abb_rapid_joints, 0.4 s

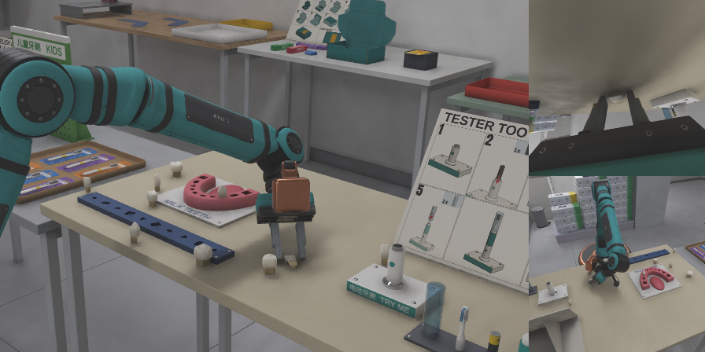R joints -7 23 92 -37 92 130, 785 -44 816, -29 -65 -71, 91 -41 0, 35. Camera 93 -993 1404, 52 78 -34, 84 -54 2
MoveAbsJ [-7.3,23.1,91.8,-37.2,91.9,129.6], vmax, fine, tool0;
g_MoveTo 34.9;

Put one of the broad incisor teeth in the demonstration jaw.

MoveAbsJ [-7.2,23.1,91.9,-37.1,91.8,129.5], vmax, fine, tool0;
g_MoveTo 30.2;
